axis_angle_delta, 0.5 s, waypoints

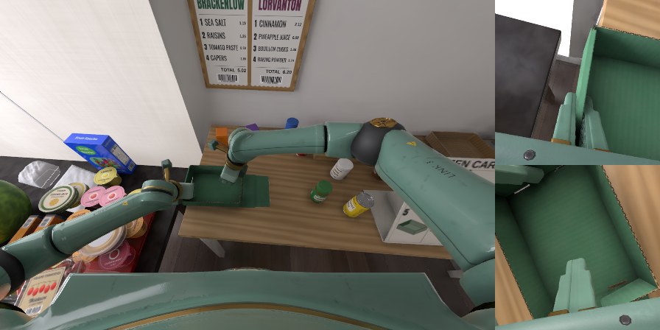R 431 79 68, 3 34 -94, 97 -25 -6, 0. L 426 232 25, 57 0 -82, -5 -100 -3, 6. Base. Head 0 54. Camera 124 0 589, 58 0 -81, 0 -100 0

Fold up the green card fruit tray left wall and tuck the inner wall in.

right position: 0.0 -0.2 3.6; rotation: -0.13 0.37 -0.92 20.6; gripper: 0.0
left position: -1.6 -1.8 -0.2; rotation: 0.76 -0.63 0.16 0.8; gripper: 0.6
base: 0.0 0.0 0.0
